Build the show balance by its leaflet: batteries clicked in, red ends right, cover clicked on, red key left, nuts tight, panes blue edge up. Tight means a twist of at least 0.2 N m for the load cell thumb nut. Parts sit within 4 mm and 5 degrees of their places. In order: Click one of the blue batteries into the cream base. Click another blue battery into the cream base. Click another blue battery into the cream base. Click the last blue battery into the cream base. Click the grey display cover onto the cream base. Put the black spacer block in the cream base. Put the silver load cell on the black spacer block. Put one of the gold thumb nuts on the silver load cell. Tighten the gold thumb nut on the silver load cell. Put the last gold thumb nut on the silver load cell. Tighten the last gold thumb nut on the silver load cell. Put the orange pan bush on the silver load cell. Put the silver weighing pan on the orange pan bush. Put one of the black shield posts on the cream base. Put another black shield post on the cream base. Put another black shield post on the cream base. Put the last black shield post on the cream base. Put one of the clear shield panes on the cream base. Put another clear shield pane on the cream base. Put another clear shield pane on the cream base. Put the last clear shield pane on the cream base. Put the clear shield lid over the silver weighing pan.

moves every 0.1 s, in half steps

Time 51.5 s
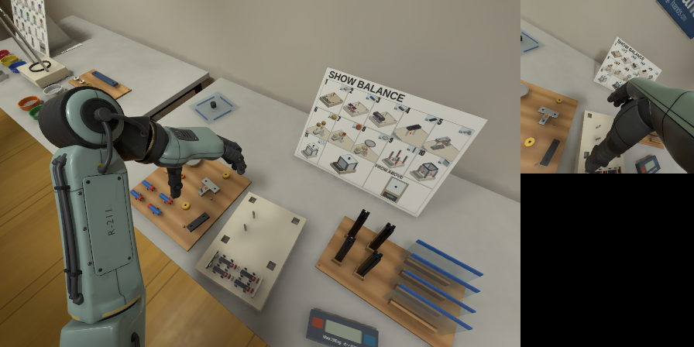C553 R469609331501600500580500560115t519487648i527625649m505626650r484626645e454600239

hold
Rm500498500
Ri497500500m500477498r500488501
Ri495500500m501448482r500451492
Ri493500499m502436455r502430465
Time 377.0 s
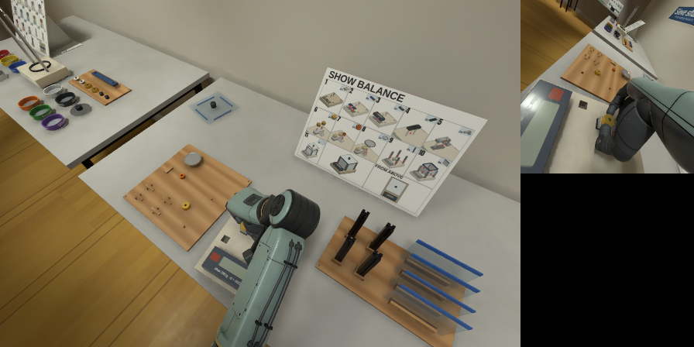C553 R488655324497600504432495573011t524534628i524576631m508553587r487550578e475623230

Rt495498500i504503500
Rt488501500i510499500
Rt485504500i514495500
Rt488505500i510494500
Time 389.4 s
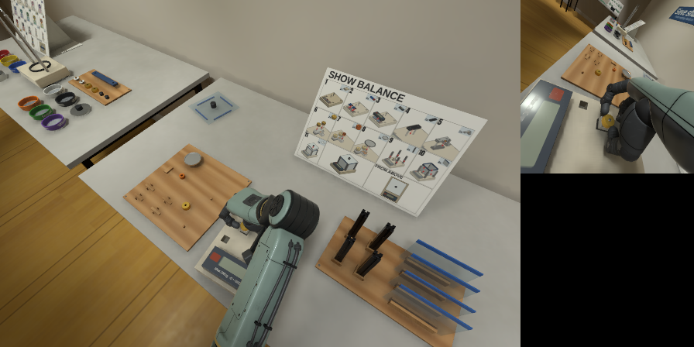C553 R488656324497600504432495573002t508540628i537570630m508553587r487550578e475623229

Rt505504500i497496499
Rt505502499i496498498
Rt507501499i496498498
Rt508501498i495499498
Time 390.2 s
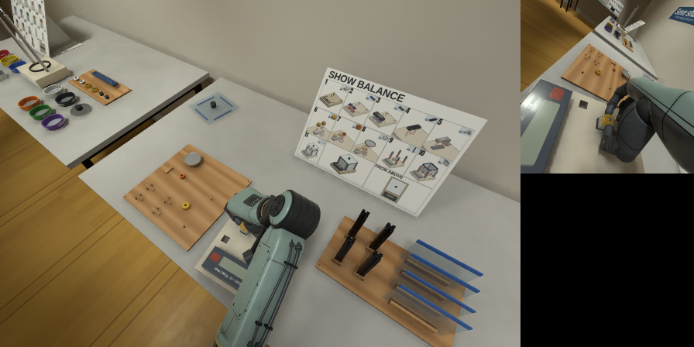C553 R488656324497600504432495573007t518538628i526574631m508553587r487550578e475623229

hold
Rt504497500i498502500
Rt503496500i499505500
Rt501496500i500504500
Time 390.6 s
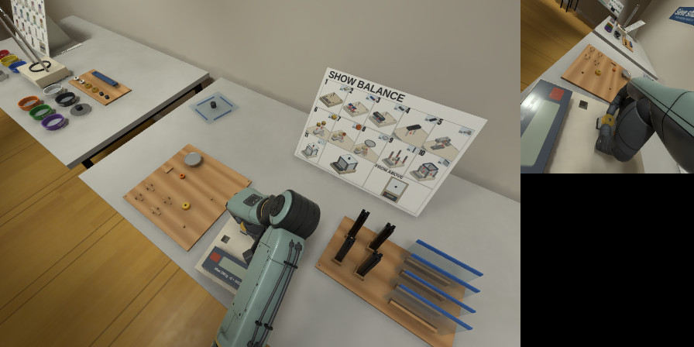C553 R488656324497600504432495573010t523535628i523576631m508553587r487550578e475623230

Rt494498500i506502500
Rt488501500i512498500
Rt485504500i514495500
Rt489505500i509494500
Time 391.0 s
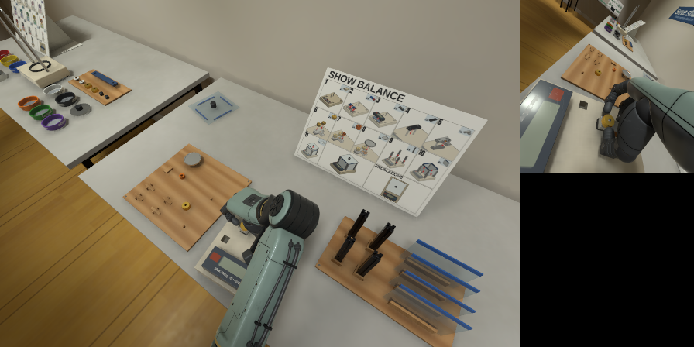C553 R488656324497600504432495573013t515533628i533578631m508553587r487550578e475623229

Rt496506499i502494499
Rt502507499i497493498
Rt505507499i496493498
Rt505504500i497495499
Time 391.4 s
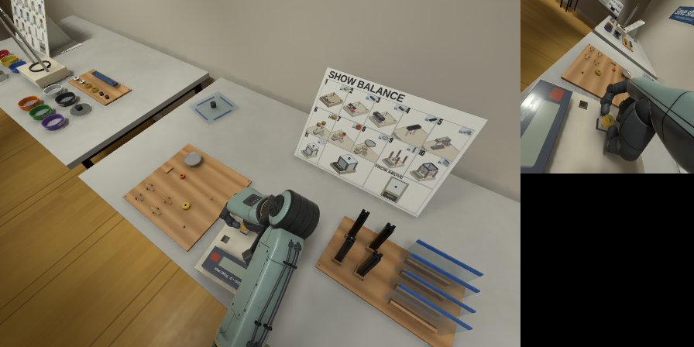C553 R488656324497600504432495573001t509541628i536569630m508553587r487550578e475623229

Rt505503499i497497499
Rt506502499i496498499
Rt507501498i495499498
Rt509501498i494499498
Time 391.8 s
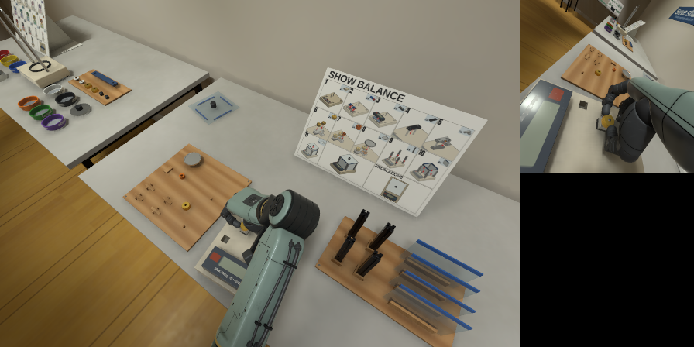C553 R488655324497600504432495573003t511539628i533571631m508553587r487550578e475623229

Rt510501499i493499498
Rt511501498i494497498
Rt511502498i495496498
hold
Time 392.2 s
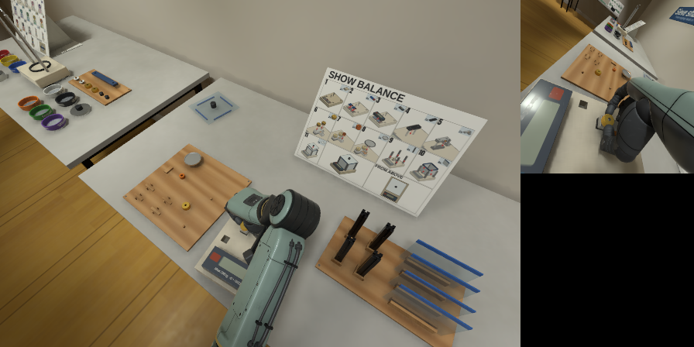C553 R488656324497600504432495573007t518537629i526574631m508553587r487550578e476623230

Rt506502498i498496498
Rt505499499i499500499
Rt505496499i499504499
Ri500504500
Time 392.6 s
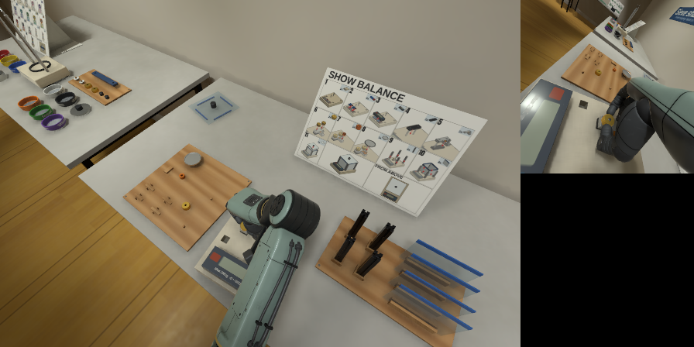C553 R488656324497600504432495573010t522535628i523576631m508553587r487550578e476623230

Rt502497500
R500500500t499499500
Ri501501500
Rt499500500i500501500
hold
Rt499499501i499501500m500500502r500499502
Rr500498502
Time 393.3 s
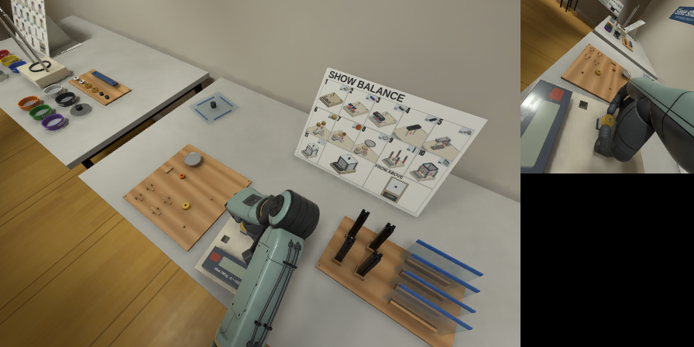C553 R488656324497600504432495573015t523532628i523580631m508553588r487549579e475623229

Rt499500501m500500502
R500500500500498500500
R500500500500494500500
R500500500500490500500
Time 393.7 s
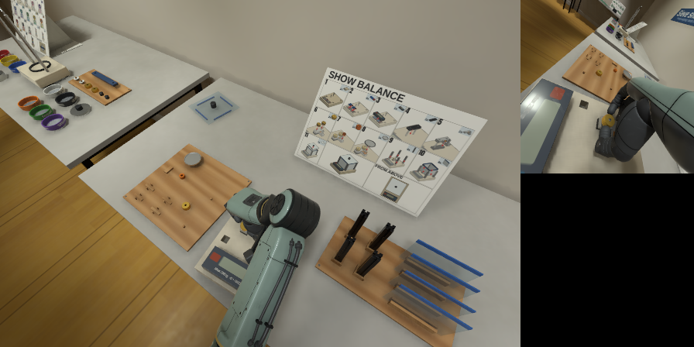C553 R488656324497600504430495571015t522532629i523580631m508553589r487548580e476622230

R502500501499488502500
R502500501501486503500
R500500500502484501500
R500500500502484501500
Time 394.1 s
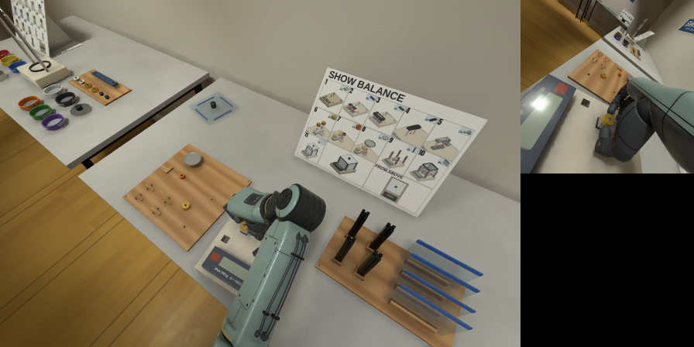C553 R488656324496600504422494563015t522532629i523580631m508553589r487548580e478621233

R500500500500486500500
R502500501500490500500
hold
R500498500500498500500
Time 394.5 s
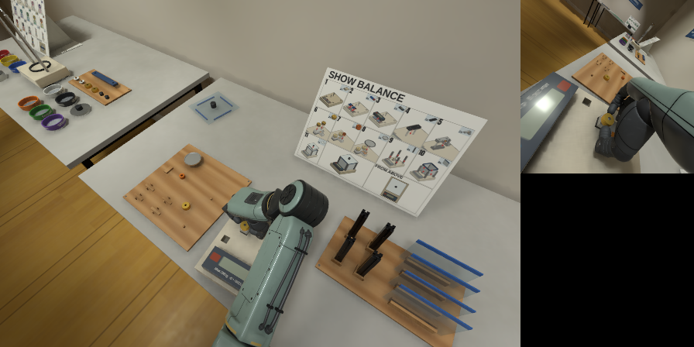C553 R488656324495600504419494558015t522532629i523580631m508553589r487548580e479620235

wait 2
Rt500501500i500499500
Rt500504500i500495500
Rt500505500i501494500
Ri501494500
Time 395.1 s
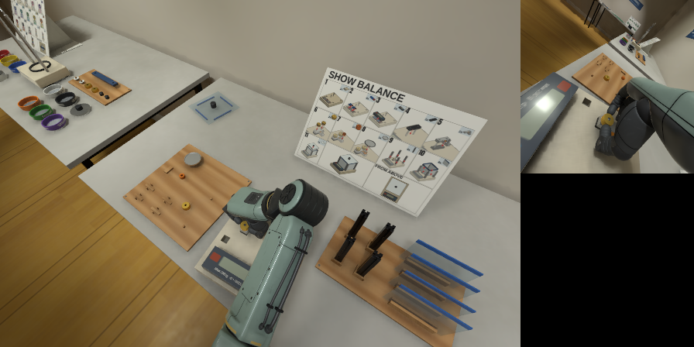C553 R488656324495600504418494558010t522535629i523577631m508553589r487548580e479620235

Rt500499499i500499499
Rt501504497i501494496m500500498r500500498
Rt501510495i502488494m500499496r500500496
Rt502514494i503485493
Rm500500496r500500496
